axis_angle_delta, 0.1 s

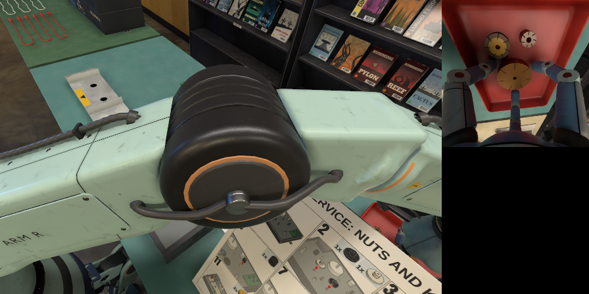R 516 -454 825, 11 -9 -99, 81 -56 14, 69, tips 0 -45 147, 35 20 146, -36 21 146. Base. Camera 138 -286 1295, 49 45 -75, 72 -69 6

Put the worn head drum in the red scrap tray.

position: 0.1 -0.1 0.2; rotation: -0.60 -0.80 0.01 0.1; gripper: 7.0; thumb: 0.0 -0.1 -0.1; index: 0.1 0.1 0.0; middle: 0.0 0.0 0.0
base: 0.0 0.0 0.0
